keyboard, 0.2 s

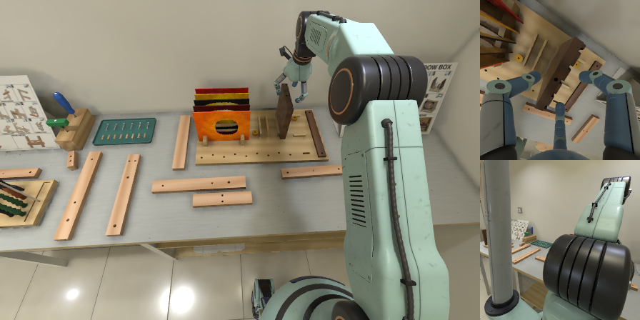R 194 520 651, -1 98 17, 100 0 4, 69, tips 0 -42 146, 37 21 146, -37 21 147. Base. Camera 742, 0 84 55, 100 0 0

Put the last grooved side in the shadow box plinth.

> a1 f4 w4
